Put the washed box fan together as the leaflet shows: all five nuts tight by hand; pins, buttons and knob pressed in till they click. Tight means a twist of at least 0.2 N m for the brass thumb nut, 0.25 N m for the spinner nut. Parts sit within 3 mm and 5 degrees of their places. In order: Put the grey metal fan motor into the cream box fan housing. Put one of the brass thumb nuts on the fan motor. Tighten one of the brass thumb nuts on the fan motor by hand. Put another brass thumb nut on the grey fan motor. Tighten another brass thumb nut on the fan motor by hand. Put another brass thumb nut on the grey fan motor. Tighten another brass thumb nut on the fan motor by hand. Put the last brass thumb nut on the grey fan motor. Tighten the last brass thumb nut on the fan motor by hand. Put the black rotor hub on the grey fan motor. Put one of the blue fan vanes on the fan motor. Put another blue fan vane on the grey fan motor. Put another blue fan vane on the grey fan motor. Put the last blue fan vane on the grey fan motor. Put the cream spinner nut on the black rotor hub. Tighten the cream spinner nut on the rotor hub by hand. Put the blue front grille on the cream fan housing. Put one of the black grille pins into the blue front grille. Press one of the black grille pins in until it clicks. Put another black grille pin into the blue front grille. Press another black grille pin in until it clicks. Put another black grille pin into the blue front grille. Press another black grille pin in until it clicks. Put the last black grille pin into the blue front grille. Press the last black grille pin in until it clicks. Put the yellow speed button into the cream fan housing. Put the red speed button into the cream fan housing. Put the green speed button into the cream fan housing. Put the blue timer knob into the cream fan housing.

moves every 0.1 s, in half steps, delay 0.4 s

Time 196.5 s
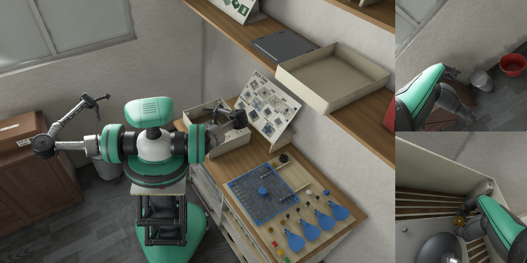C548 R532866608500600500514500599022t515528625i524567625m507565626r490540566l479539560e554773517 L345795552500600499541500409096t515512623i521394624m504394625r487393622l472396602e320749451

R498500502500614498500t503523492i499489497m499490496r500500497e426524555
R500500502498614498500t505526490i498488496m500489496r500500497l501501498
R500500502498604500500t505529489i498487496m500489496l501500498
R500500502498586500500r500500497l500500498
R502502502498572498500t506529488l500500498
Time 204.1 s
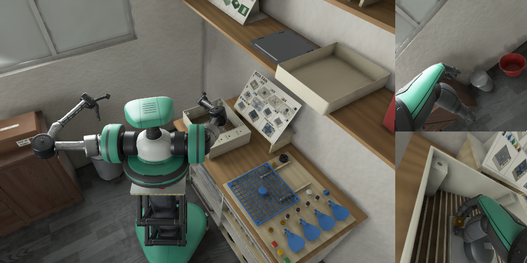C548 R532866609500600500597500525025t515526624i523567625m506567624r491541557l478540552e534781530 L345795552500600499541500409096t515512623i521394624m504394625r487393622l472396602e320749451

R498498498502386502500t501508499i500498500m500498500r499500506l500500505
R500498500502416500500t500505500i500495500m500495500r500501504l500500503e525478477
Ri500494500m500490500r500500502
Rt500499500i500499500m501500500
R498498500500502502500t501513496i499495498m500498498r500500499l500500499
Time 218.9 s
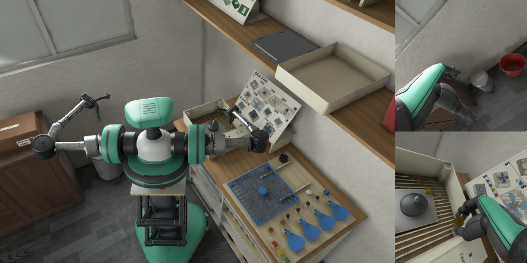C548 R549842580500600500530500595018t515530624i525563626m506563625r490543556l478541551e573768478 L345794552500600499541500409096t515512623i521394624m504394625r487393622l472396602e320749451

R500552500
R502526498
Rt502509498i498493498m500496499
hold
hold
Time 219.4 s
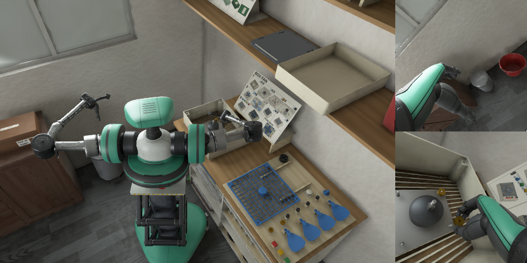C548 R545860583500600500531500595018t515530624i524563626m506563625r490543556l478541551e569770492 L345795552500600499541500409096t515512623i521394624m504394625r487393622l472396602e320749451

R498502496i499493498
R495504495
R497502494
hold
hold
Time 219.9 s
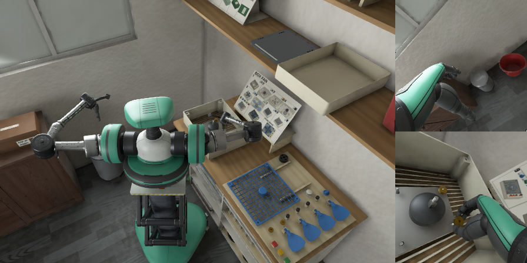C548 R545861583500600500531500595019t516529625i524563626m506563625r490543556l478541551e569771492 L345795552500600499541500409096t515512623i521394624m504394625r487393622l472396602e320749451

R500500500t500510497
hold
R498502500
R498506500
R498506500
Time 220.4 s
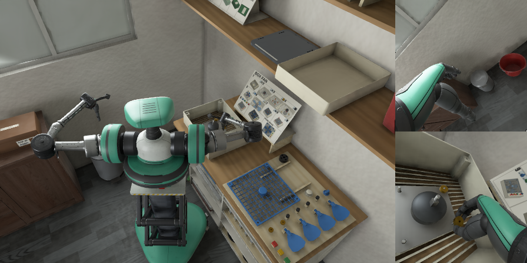C548 R545861582500600500531500595019t515529624i524563626m506563625r490543556l478541551e569771492 L345795552500600499541500409096t515512623i521394624m504394625r487393622l472396602e320749451

R498504500
R500504500
R500504500
R500504500
R500504500
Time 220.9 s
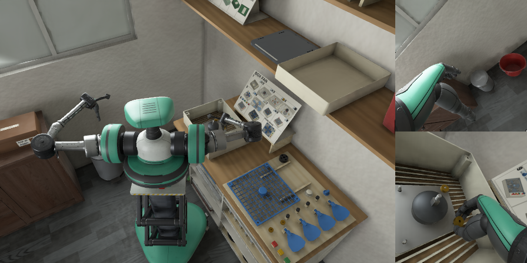C548 R544862582500600500531500595018t515529624i524563626m506563625r490543556l478541551e569771492 L345795552500600499541500409096t515512623i521394624m504394625r487393622l472396602e320749451

R500506500
R500506500
R500506500
R500506498
R500504498
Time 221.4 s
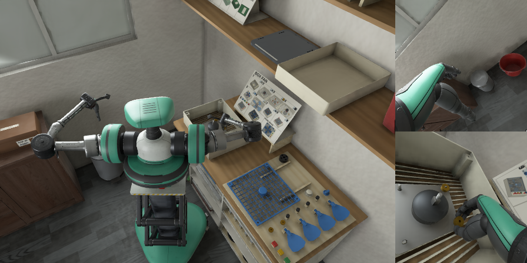C548 R544864582500600500531500595018t514529624i524563626m506563625r490543556l478541551e569772493 L345795552500600499541500409096t515512623i521394624m504394625r487393622l472396602e320749451

R500504500
R498504500
hold
R498500500
Rt502512497i499493498m500495497
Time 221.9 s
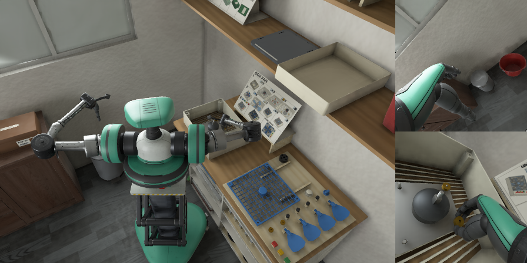C548 R545865582500600500531499595018t515529624i524563626m506563625r490543556l478541551e568772493 L345795552500600499541500409096t515512623i521394624m504394625r487393622l472396602e320749451

Rt502510498m500495498
Rt503512498m500495498
R498500500498508500500t502509498i499494498m500496498
R498500500498546502500t501503499i499498499m500499499
R498500500500588502500t500500499i500499500m500499500e476510551
R498502500500608500500i500499500m500499500
R498502500498612498500i500499500
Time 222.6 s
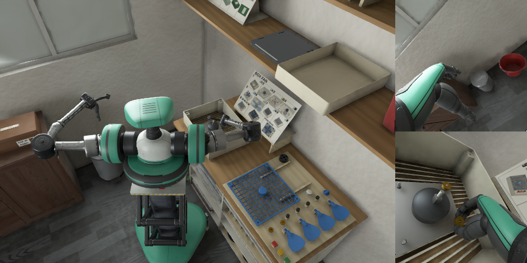C548 R545866582500600500537500593018t514530625i525563626m506563625r490543556l478541551e568772494 L345795551500600499541500409096t515512623i521394624m504394625r487393622l472396602e320749451

R500502498498614500500t501502500e447522577
R500502498498614500500t502503500i498497499r500497510l501498508
R500500498496612500500t502508498i498494498m500496498r500497508l501498507
R500500498496612500500t502512497i498491498m500494498r500500502l500500502e435528560
R500502498496614500500r500500497l500500498
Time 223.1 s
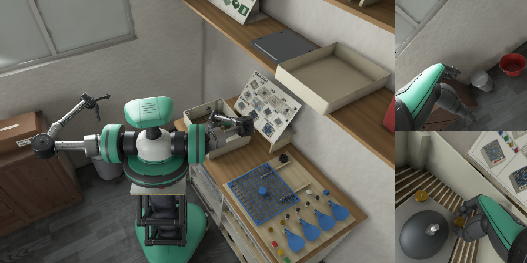C548 R544866583499600501598500521021t514528624i525564626m506565625r490543556l478541551e558777510 L345795552500600499541500409096t515512623i521394624m504394625r487393622l472396602e320749451

R498500498498604500500t501508498i499494498m500496499r500500498
R498500496498562500500t501503499i499498499m500499499r500499501l501500501
Rt500499500i500501500m500501500r500500502l500500502
Rt500499500i500501500m500502500r500500502
Rt500498500i500502500m500503500
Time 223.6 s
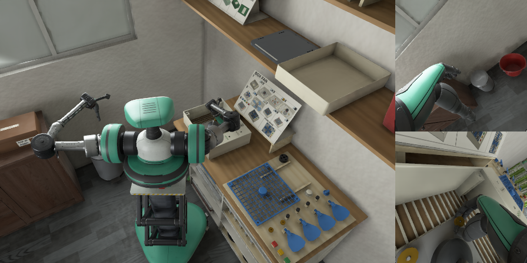C548 R545866583500600501576500435019t514529624i525563626m506563625r490540561l479540555e542784524 L345795552500600499541500409096t515512623i521394624m504394625r487393622l472396602e320749451

R500500500t500498500i500502500m500504500
Rt500497500i499504500
Ri499505499m500502500r500500501l501500501
Ri499503499m500502500r500500502
Ri500501500r500500502l500500502
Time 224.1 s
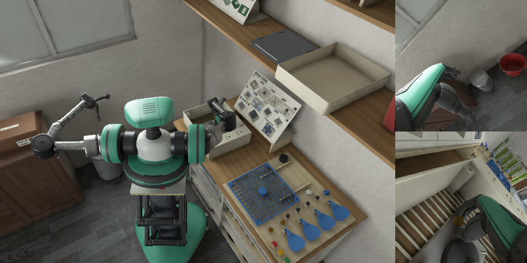C548 R544866583500600500570500428025t515526624i525566626m506567625r490540563l478540557e540785525 L345795551500600499541500409096t515512623i521394624m504394625r487393622l472396602e320749451

R502498498500502500500t500499500
R504498500500478500500r500500501
R502500500502432500500e542478477
R502500500502400500500
R502498498502390500500
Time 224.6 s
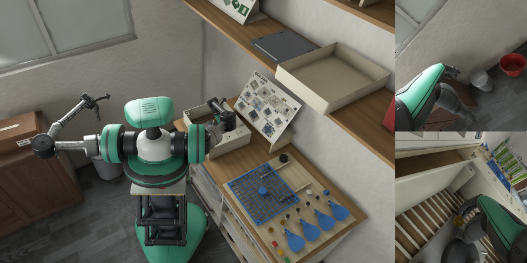C548 R545866583500600500571500429030t515524624i524570626m506570625r490540565l478540559e540785525 L345795552500600499541500409096t515512623i521394624m504394625r487393622l472396602e320749451

R500496500502388498500e560470446
R500498500502390498500
R500498500500390500500
R500498500500390500500
R500498502502388500500t500501500i499498499e544478428
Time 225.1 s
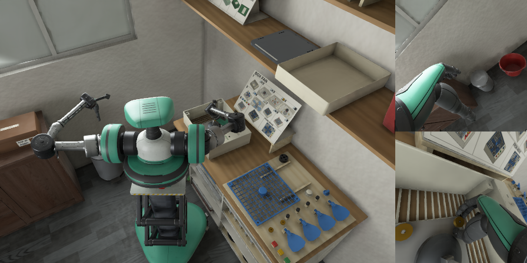C548 R545866583500600500600500505031t515524624i524570626m506570625r490540566l478540559e554778515 L345795551500600499541500409096t515512623i521394624m504394625r487393622l472396602e320749451

R502500500502388500500t501509499i499494499m500497499r500500499l501500499
R502498500502414500500t500504500i500495500m501496500r500500501l500499500
R502500502502460502500t500503501r500500501
Rt500497501i500502501m500497501
R502502502502504502500i500503500m500496501
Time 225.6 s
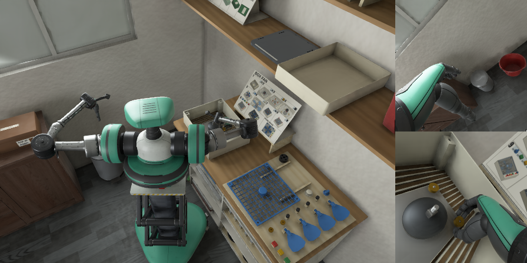C548 R545866582501600499540501592024t515528624i523566625m506568624r490540565l479540559e567773497 L345795551500600499541500409096t515512623i521394624m504394625r487393622l472396602e320749451

R504500500500528500500m500496501
R502500500500570502500t500510498i500494499m500498499r500500499e483506538
R498500500500602502500t502522494i499488498m499493496r500500497l501501498
R498500502500612500500t503530488i498484495m499488493l501501497
R500500502498614500500t505530488i497485495m499488494r500500497e451522576
